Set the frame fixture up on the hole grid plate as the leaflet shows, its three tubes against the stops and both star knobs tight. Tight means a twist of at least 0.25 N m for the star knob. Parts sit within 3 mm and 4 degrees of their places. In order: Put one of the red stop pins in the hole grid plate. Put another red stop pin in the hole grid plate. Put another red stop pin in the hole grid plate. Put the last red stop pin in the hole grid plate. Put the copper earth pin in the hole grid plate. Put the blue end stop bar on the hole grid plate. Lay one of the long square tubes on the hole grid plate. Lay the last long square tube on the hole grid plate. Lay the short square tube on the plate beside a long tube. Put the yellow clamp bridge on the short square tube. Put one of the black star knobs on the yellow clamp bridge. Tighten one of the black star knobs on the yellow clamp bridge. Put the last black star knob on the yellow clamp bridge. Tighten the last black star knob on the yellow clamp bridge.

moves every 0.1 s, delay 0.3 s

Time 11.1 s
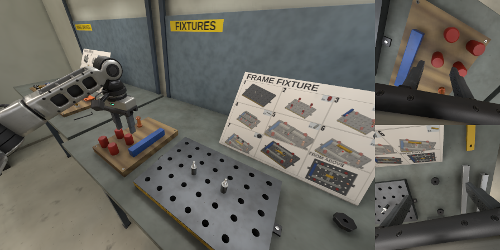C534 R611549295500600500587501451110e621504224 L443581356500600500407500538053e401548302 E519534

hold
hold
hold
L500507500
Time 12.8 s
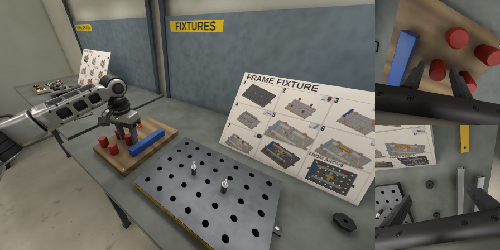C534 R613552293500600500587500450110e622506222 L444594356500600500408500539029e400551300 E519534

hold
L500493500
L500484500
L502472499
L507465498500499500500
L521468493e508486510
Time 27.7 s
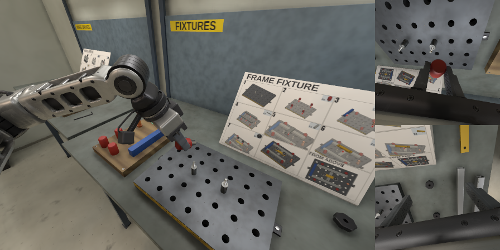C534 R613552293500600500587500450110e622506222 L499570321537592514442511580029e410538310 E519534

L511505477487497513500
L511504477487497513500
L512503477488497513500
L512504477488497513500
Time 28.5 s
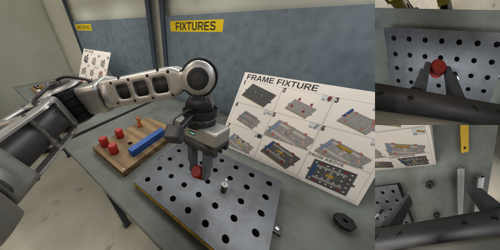C534 R613552293500600500587500450110e622506222 L510574301498597477429515569029e441536321 E519534

L511503477489497514500e531498499
L512502477489497514500e533499497
L512501478489497514500e533493495
L512503478489498515500
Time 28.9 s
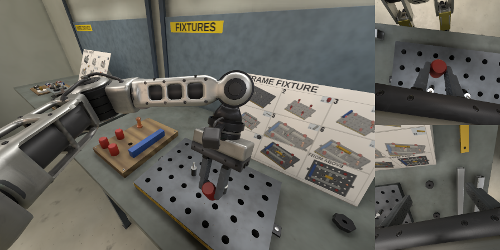C534 R613553293500600500587500450110e622506222 L515576291479589460423510563029e455535322 E519534

L511507480490498514500
L509513482492498512500
L506515488495499507500
L502513495498500503500
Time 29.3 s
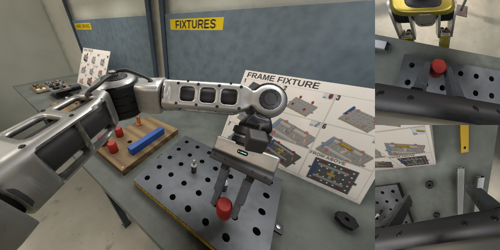C534 R613550293500600500587500450110e622505222 L520576281463575445419503559029e469533319 E519534

L500508499
hold
hold
hold
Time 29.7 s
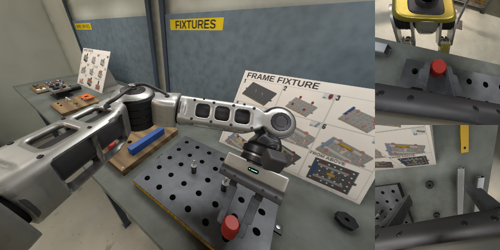C534 R613550293500600500587500450110e622505222 L521582278458570442419500558029e473538318 E519534

L500502501
L500506501
L501508500
L501509500
L500510500
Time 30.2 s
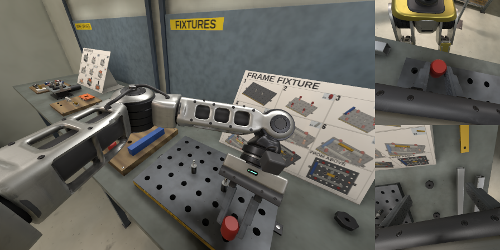C534 R613550293500600500587500450110e622505222 L521583278458570442419500558029e473539318 E519534

L500511500
L500510500
L500509500
L500505500
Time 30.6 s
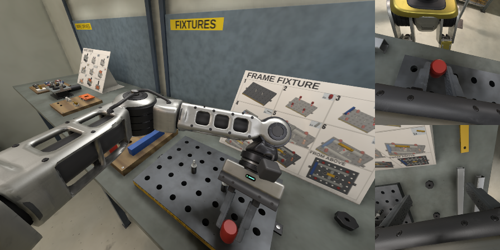C534 R613550293500600500587500450110e622505222 L522588278458570442419500558029e473541318 E519534

hold
hold
L500501500500500500517
hold
hold
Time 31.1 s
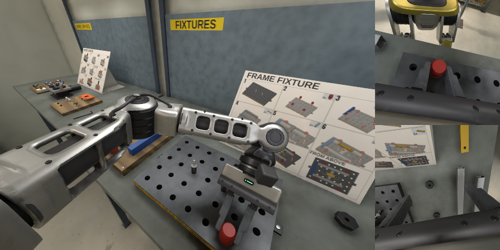C534 R613550293500600500587500450110e622505222 L522590278458569442419500558029e473543318 E519534

hold
L500496500
L500489500
L496479503501500499506
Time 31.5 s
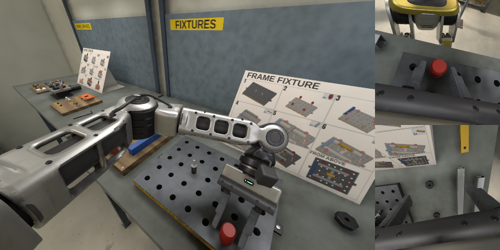C534 R613550293500600500587500450110e622505222 L522590278458569442419500558046e473543318 E519534

L488469509502500497500
L477472517504501495500
L466487525506502494500e460480508
L460498530507502493500e451477506
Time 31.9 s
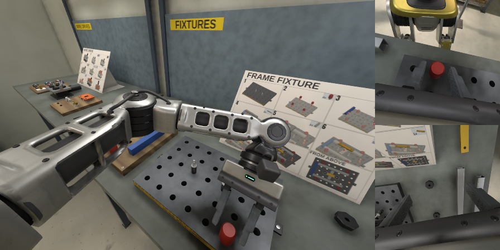C534 R613550293500600500587500450110e622505222 L520583279459571442419500558052e470538319 E519534

L458501531507503492500e448480502
L458501531508503492500e448490499
L458502531508503493500e447496495
L458501532508503493500
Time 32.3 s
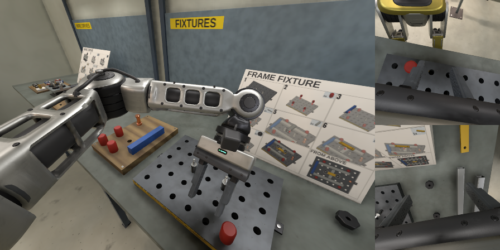C534 R613550293500600500587500450110e622505222 L505578290465580450420503560052e449529321 E519534

L458501532508503493500
L458501532508503493500
L458501532509503493500
L458501532509503493500
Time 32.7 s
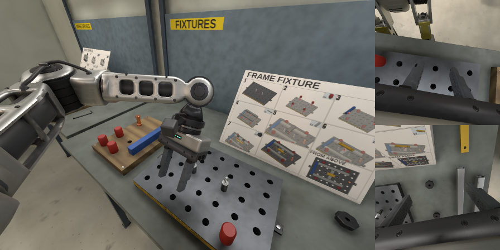C534 R613550293500600500587500450110e622505222 L486578304474589462424505564052e426528317 E519534

L458501531508503493500
L458501531508503493500e463503474
L458501532509503493500e467502473
L458501532509503494500e469503472
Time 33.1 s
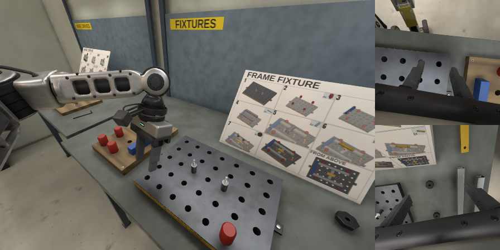C534 R613550293500600500587500450110e622505222 L468579318483595475427505568052e407530307 E519534

L459500532509503494500
L462500530509503494500
L465500526508503495500
L473500520506502496500
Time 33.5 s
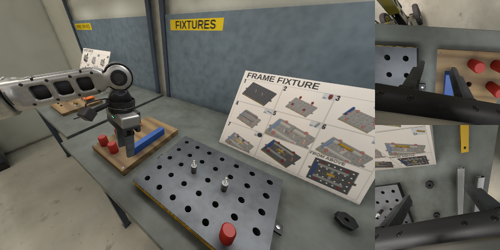C534 R613551293500600500587500450110e622505222 L449580331492599488431503572052e393532295 E519534

L483500514504501497500
L491500508
L497500502501500500500
L499500500
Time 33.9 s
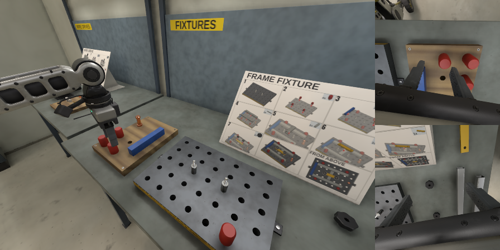C534 R613551293500600500587500450110e622505222 L435580341500600498433501574052e388534289 E519534

L500500500
hold
L501504500
L501510500
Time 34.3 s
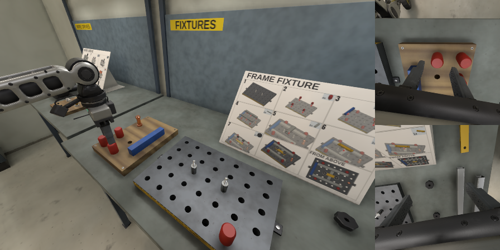C534 R613551293500600500587500450110e622505222 L434580343500600500433500575052e388534288 E519534

L500518500
L500525500
L500524499
L500518499
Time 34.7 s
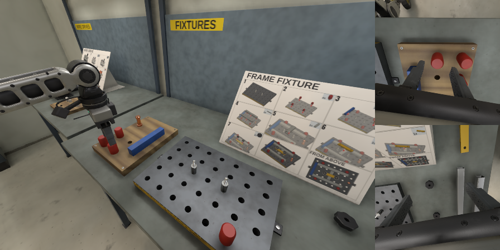C534 R613551293500600500587500450110e622505222 L434583343500600500433500575052e387535288 E519534

L500510500
hold
hold
L500500500500500500465
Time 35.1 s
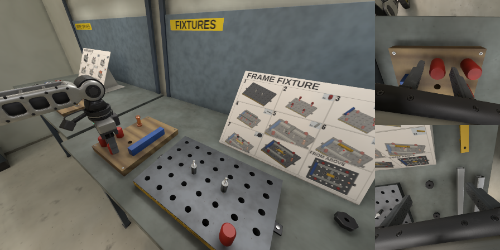C534 R613551293500600500587500450110e622505222 L434592343500600500433500575052e387536288 E519534

hold
hold
hold
hold
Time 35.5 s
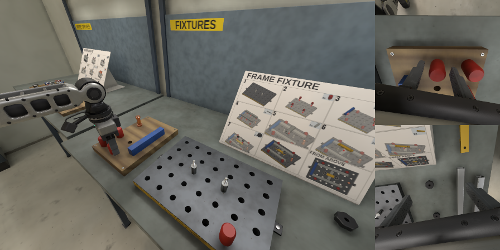C534 R613551293500600500587500450110e622505222 L434592343500600500433500575031e387536288 E519534

hold
L500492500
L500483500
L502471500
L506463499
